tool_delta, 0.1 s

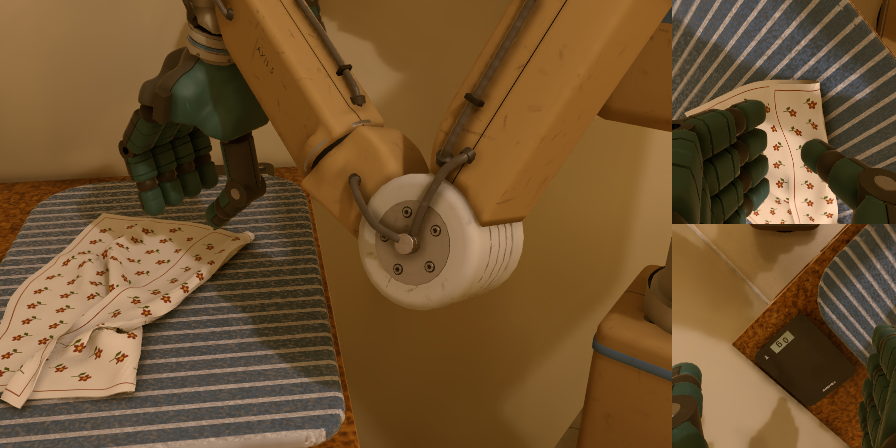R -94 249 1072, 0 100 0, -62 0 -78, 156, tips 0 -96 181, 43 93 184, 14 93 184, -14 93 184, -43 93 184. L -160 349 745, -22 96 17, 78 28 -56, 32, tips 0 30 180, 43 -27 184, 14 -27 184, -14 -27 184, -43 -27 184. Camera 515, -1 46 89, 100 1 0

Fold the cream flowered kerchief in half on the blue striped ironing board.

R500499500500500500500 L519499503503498484501t500501500i500499500m500499500r500499500l500500500
